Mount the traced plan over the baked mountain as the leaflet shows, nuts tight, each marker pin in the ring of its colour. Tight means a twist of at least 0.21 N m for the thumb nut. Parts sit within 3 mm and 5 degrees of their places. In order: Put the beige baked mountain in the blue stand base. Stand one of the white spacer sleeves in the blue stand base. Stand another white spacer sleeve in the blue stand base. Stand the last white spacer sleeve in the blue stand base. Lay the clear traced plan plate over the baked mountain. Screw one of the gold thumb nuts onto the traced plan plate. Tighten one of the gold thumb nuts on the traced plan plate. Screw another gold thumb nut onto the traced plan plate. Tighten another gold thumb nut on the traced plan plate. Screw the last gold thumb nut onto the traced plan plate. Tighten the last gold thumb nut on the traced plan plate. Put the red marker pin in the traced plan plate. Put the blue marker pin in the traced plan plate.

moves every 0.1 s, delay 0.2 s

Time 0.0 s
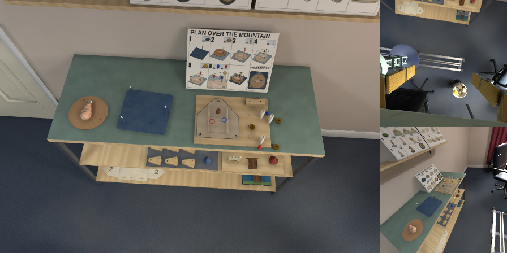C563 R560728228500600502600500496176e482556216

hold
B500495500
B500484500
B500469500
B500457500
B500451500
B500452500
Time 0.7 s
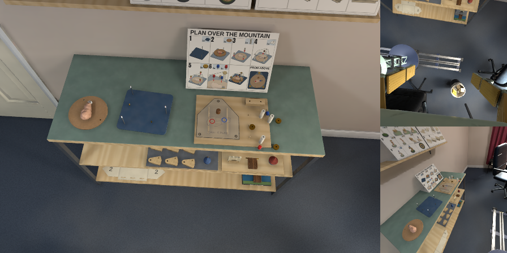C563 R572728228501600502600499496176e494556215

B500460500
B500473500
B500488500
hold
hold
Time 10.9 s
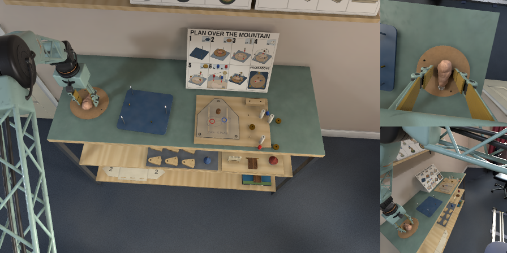C563 R379793428500600498400500508051e397628348

hold
R500497500
R500490500
R501482500500503500500
R505475499500508500500
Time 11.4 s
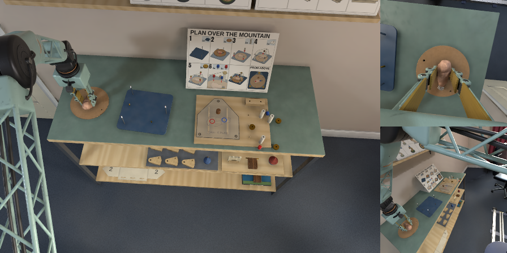C563 R379793428500600498400500508045e397627348

R508475498500513500500
R510481498500517500500
R511486499499518500500
R512488499499518500500
R512487499499518500500
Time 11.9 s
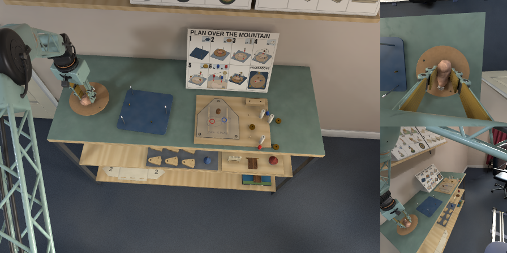C563 R382781427499600499405500530045e400618344

R512486498500518500500
R512487498500518500500
R512488498499518499500
R513490498499518499500
R513491498499519500500
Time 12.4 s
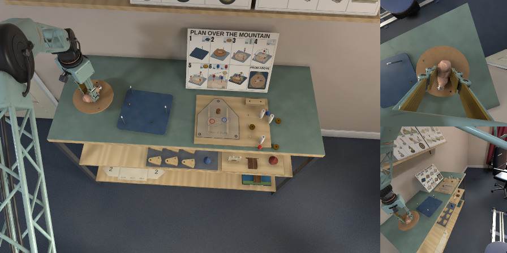C563 R388774427498600499421499562045e405613342

R514491498500519500500
R514492499500518500500
R515493498500518499500
R515493499500518499500
R514494499500518500500
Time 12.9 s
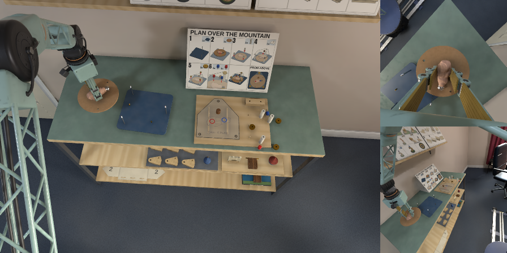C563 R395770427498600499448500586045e410609340

R515495498499518500500
R516496497499518500500
R516497498500518499500
R515498498500518499500
R515498498500518499500
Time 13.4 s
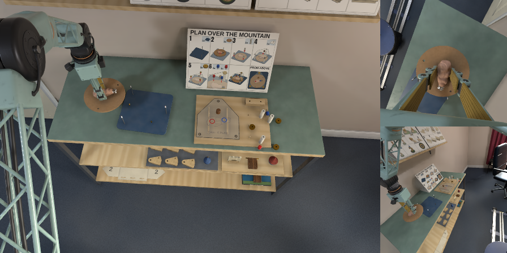C563 R403767427498600499481500598045e415606339

R517498498500519500500
R517499498500519500500
R517500498500518500500
R516500498500518499500
R517499498500518499500
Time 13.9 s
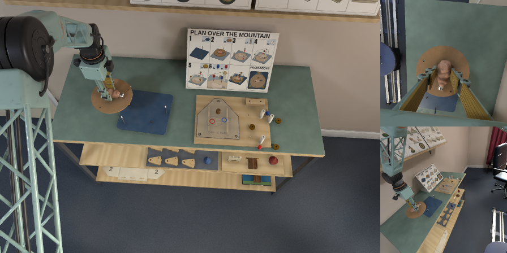C563 R412767427498600500518500598045e421605339

R517499498500518500500
R517499498500518500500
R517499498500518500500
R517499498500518499500
R517499498499519499500
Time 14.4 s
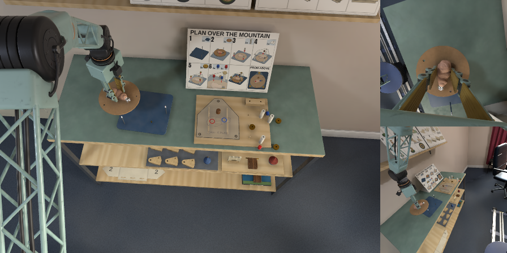C563 R422767427498600501551500586045e426604338

R516499498499519500500
R517499498500518500500
R517499498500518500500
R516499498500518499500
R516500498500518499500
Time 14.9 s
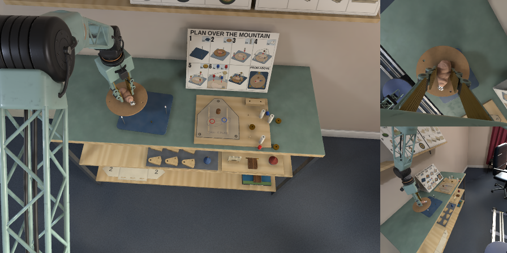C563 R432767427498600501578500563045e432604338

R516499498500518499500
R517500498500519500500
R517503497500519500500
R517510497500517500500
R517518498500516499500
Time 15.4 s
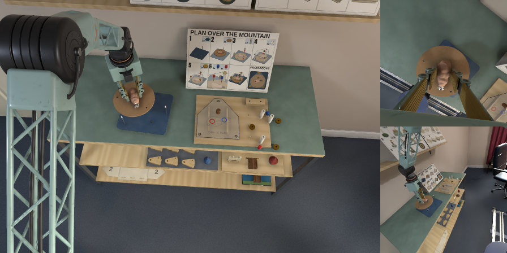C563 R442767426499600502595500531045e437604338

R513527499500513499500
R506533499500507500500
R502529499
R501518500501501499500
R500508500
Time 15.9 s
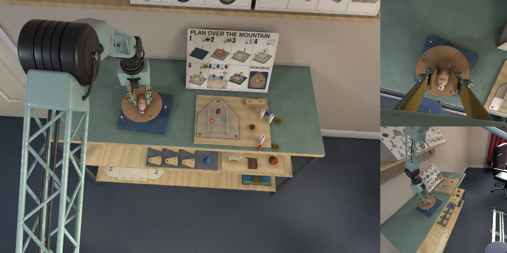C563 R449782425499600501600500509045e441613343

R500504500
R500504500
R500502500
R500501500
R501501500
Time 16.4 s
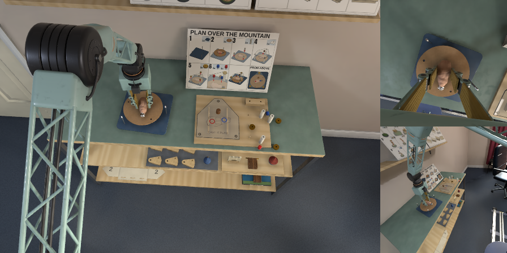C563 R449785426500600502600500508045e441614344

hold
hold
hold
hold
R499502500
R499504501
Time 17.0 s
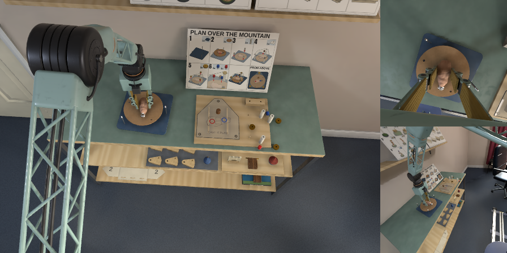C563 R449786426500600502600500508045e441615344

R499505501
R499505499
R500505499
R500504500
R500504500
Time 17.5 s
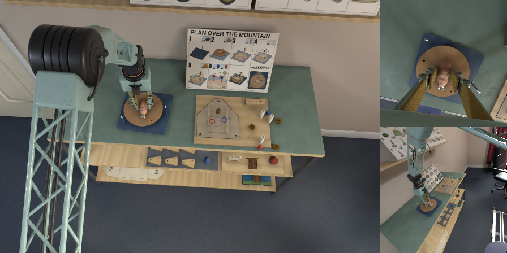C563 R449788426500600502600500508045e441617345

R499504500
R500505500
R500504500
hold
hold
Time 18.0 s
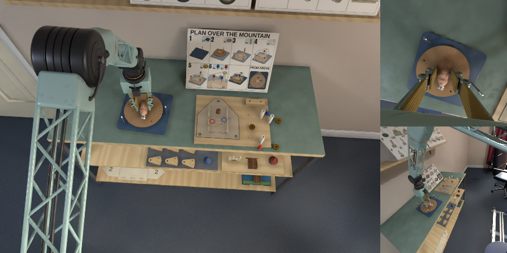C563 R449791426500600502600500508045e441619346

R500501500500500500517
hold
hold
hold
hold
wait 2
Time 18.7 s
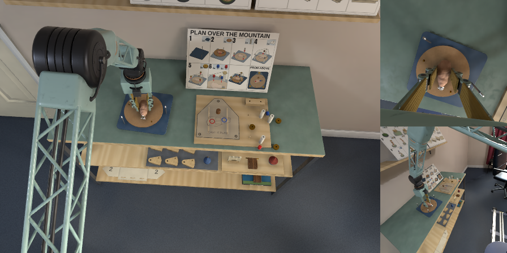C563 R449791426500600502600500508045e442619346

hold
hold
R500495500
R500489500
R502477500
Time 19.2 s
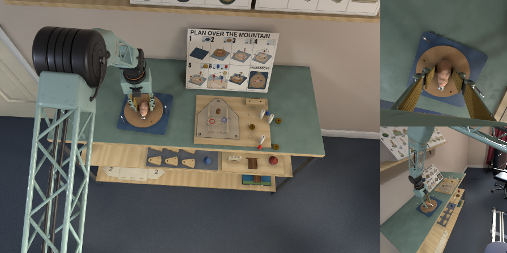C563 R449790426500600502600500508062e441618346

R505465500
R518462499
R534468497499499500500
R546479496
R550484496499499500500
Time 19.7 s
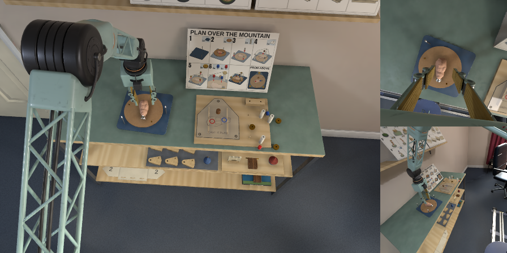C563 R459773425500600502600500509062e445608339

R551490496499498500500
R550494496
R551497496500499499500
R552499497500499499500
R553501497500499499500
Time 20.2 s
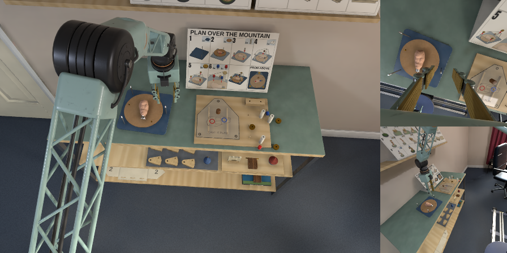C563 R487769423499600502599501512062e462607336

R552501496500498499500
R552501496
R552502497500499499500
R552503497500499499500
R550501496501499498500
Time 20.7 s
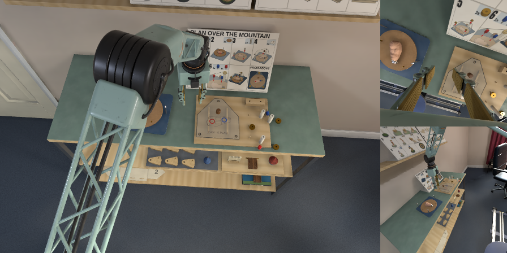C563 R513770422498600501599501514062e480613334

R550500496501499498500
R551501496500498499500
R553502497
R553501497501499499500
R552501497501499498500
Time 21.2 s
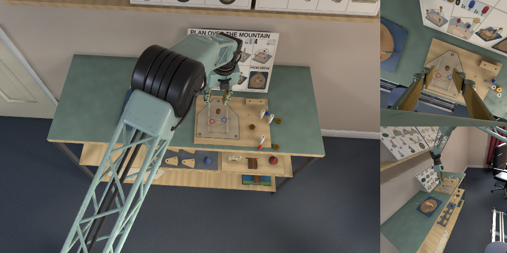C563 R541770420498600501599502517062e496622331

R551500496501499498500
R551500495501498498500
R552500494
R552501495501499499500
R552500495501499499500
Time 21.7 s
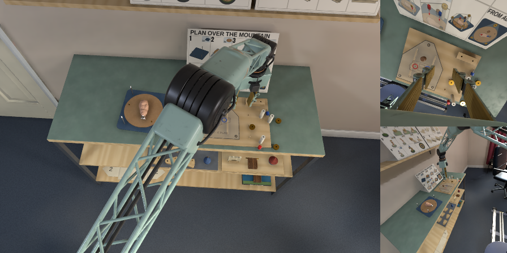C563 R570770417498600501598501520062e512633328

R548505495
R540511497500499498500
R525514499500499498500
R509513500
R500508501
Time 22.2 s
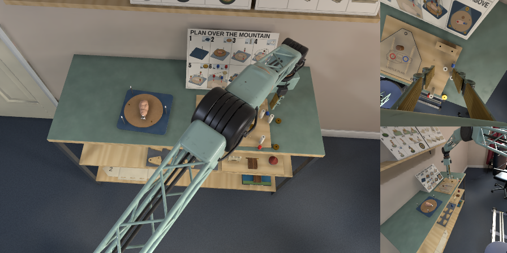C563 R592773415498600501598502522062e525651326

R499506501
hold
R499500500
hold
hold
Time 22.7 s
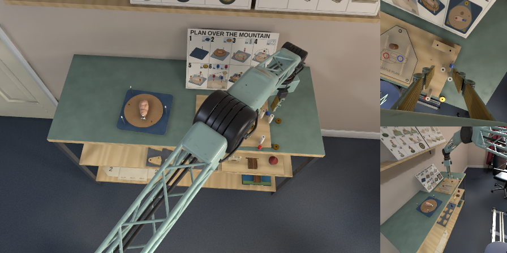C563 R592776415499600502598500522062e525651326

R499504501500500500472
R498509501
R498517501
R499521501
R500519501
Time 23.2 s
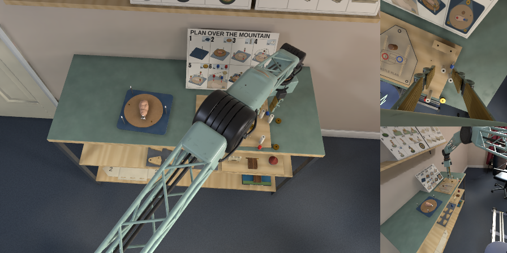C563 R592780416499600501598500522047e525653327

R499511500
R499504500
R499503500
hold
R500500500
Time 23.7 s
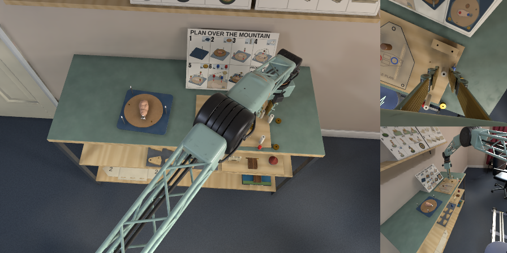C563 R591786416499600501598500522034e525657328

hold
hold
R500500500500500500475
hold
hold
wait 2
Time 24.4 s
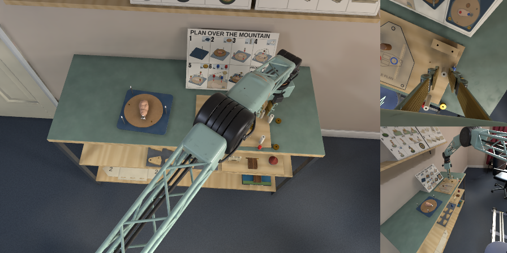C563 R591786416499600502598500522023e525657328

hold
R500499500
R500494500
R498487500
R489481501
R477479502
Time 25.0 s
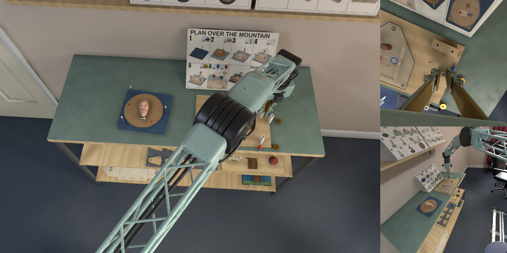C563 R591784416499600502598500522016e525655327

R463484502500501500500
R454490502
R450492501499501501500
R449491501
R449490502499501501500
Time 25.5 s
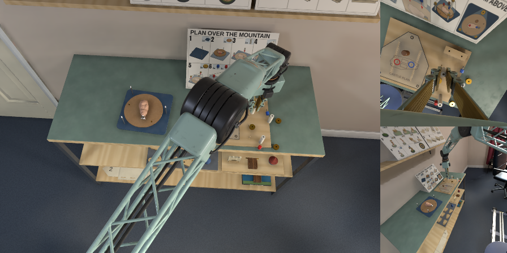C563 R574776417501600503598499520016e513634328

R449490503
R448492503498501502500
R449493503498501502500
R450494503499501502500
R450493501499501502500
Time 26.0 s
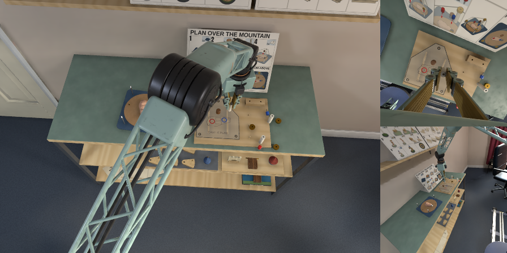C563 R545772418501600503598499518016e496619330

R451491501
R450490502499501501500
R449490502499502501500
R448492502
R449493501499501502500
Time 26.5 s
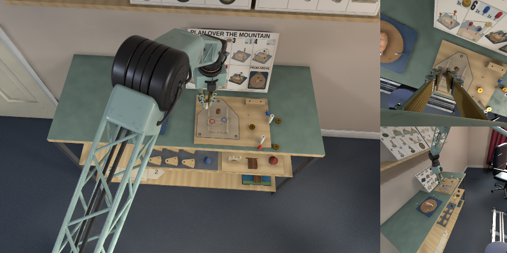C563 R518767418501600503599499516016e480608331

R450493501
R450493501500501502500
R451492502
R455495503499501501500
R462500503
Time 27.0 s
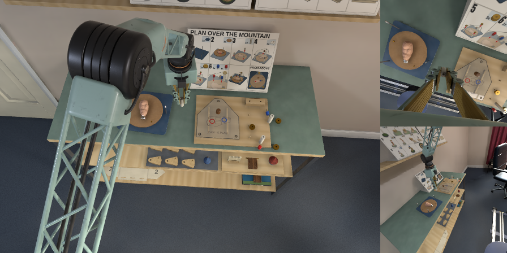C563 R490763419500600503599499514016e463601331

R478504502
R493505501
R501505501
R501504500
R500503499
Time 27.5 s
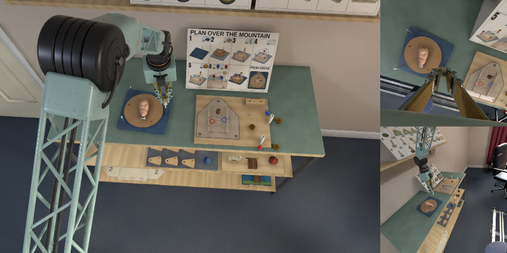C563 R477764420500600501599500513016e457601333

hold
R500501500
hold
hold
R499501500
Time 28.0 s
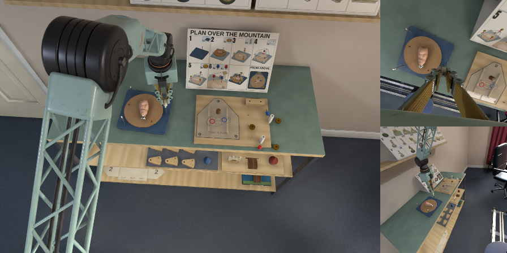C563 R477765420500600502599500513016e458601333

R499503500
R499504500
R500505500
R500505500
R500505500501500501500
R500504500
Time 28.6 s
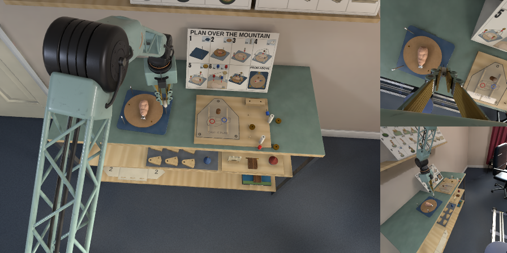C563 R476768420499600502599500513016e458603334

R500503500
R500502500
hold
hold
R500505500
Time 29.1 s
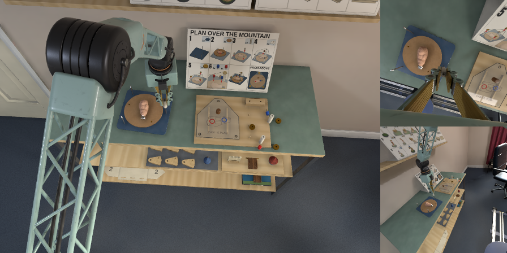C563 R476769420499600502599501513016e458603334

R500510500
R500518500
R500524500
R500528500
R501527500
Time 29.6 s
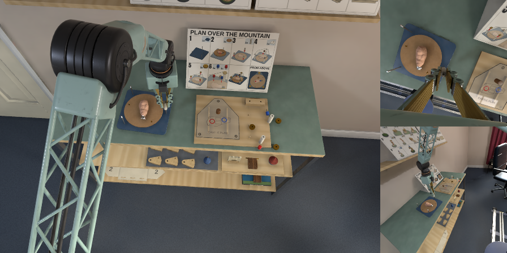C563 R476776420499600502599501513016e459608337

R501518500
R500511500
R500505500
R500503500
hold
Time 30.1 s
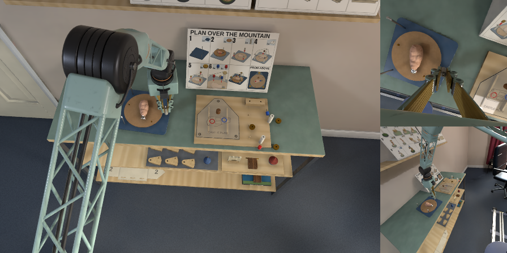C563 R476785420499600502599501513016e460614340

hold
R500500500500500500518
hold
hold
hold
R500499500
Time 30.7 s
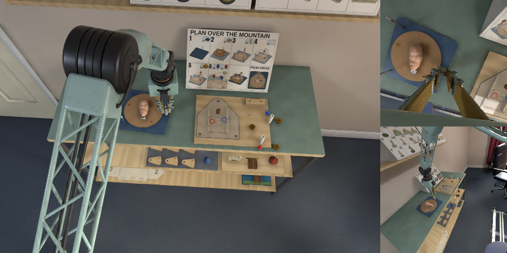C563 R476785420499600503599501513034e460614340

R500493500
R500485499
R504472498
R512465496
R528471491499500500500
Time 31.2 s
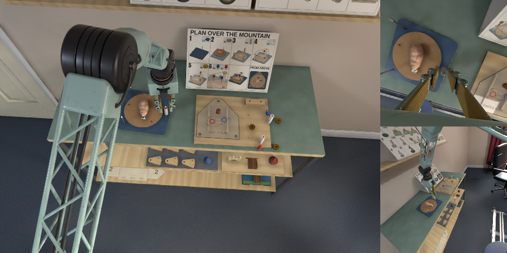C563 R477781419499600503599501513034e459609338

R543484487499499500500
R551494484
R552495482499499500500
R551497482
R551499482499499499500
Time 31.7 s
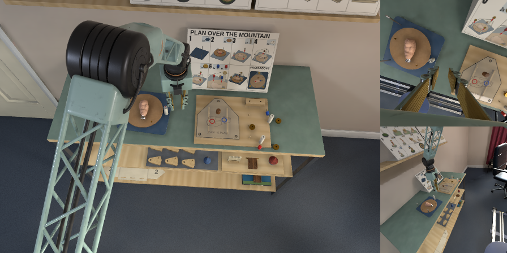C563 R497770413499600503599501514034e473603330

R551500481500499499500
R551501482500499499500
R550500483500499499500
R549500484500499499500
R549499482499499499500
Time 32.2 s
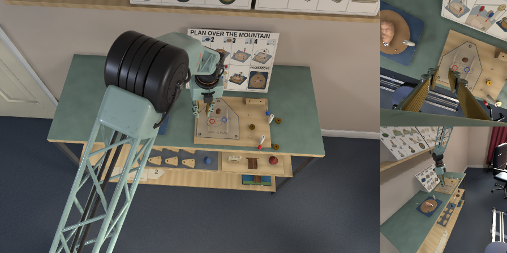C563 R525769403498600502599501517034e490605323

R550500482499499498500
R551500482500499498500
R550500482500499499500
R551501483500499499500
R550502484500499498500
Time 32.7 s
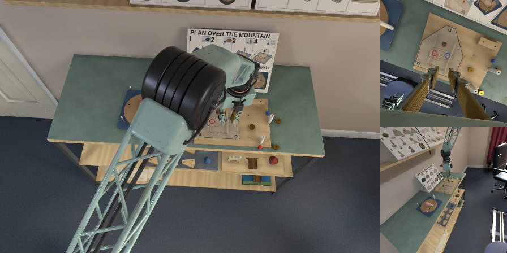C563 R552769394498600502598501519034e506609317

R549501483500499498500
R549503483500499498500
R545508484500499499500
R537511486500499499500
R522513492
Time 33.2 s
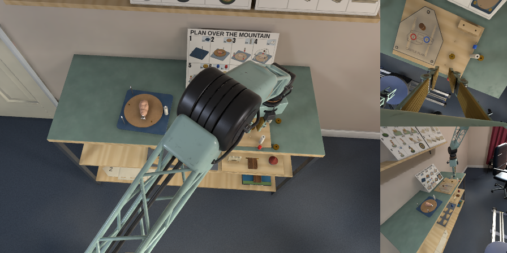C563 R579770385498600502598501521034e521616310

R507511498
R500508501
R500505501
hold
hold
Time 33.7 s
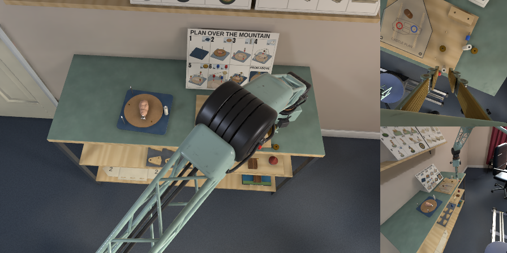C563 R587776382499600502598501522034e525621310

R500500500
hold
R500501500
R500504500
R501509500
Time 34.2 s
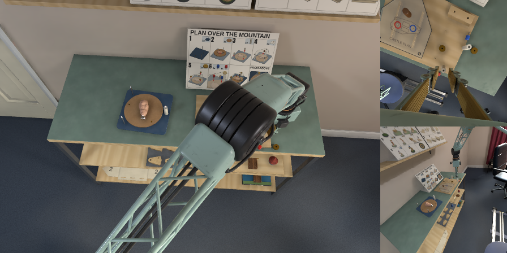C563 R588776382499600502598500522034e525621310

R501517499
R500522498
R500518499
R500511500
R501504500
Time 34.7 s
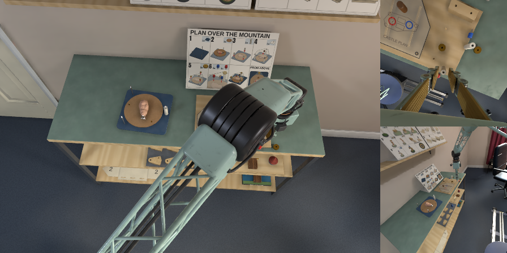C563 R588785382499600502598501522034e527626312

R500503500
hold
R500500500
hold
hold
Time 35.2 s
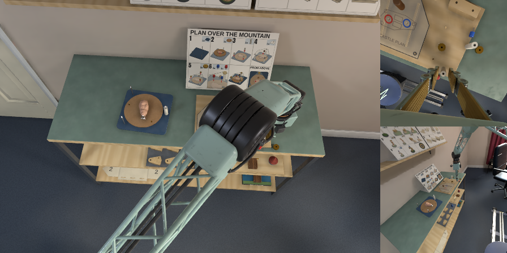C563 R588786382499600502598500522034e528627312

R500500500500500500475
hold
hold
hold
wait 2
R500499500
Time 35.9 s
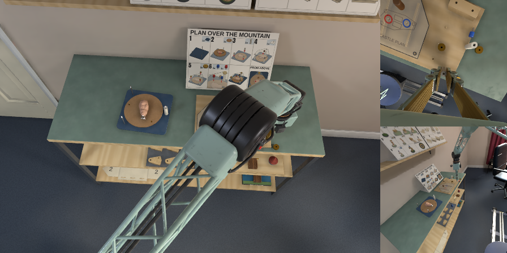C563 R588786382499600502598500522016e528627312

R500494500
R498488500
R488481501
R476479504
R462484506
R453491508499501500500
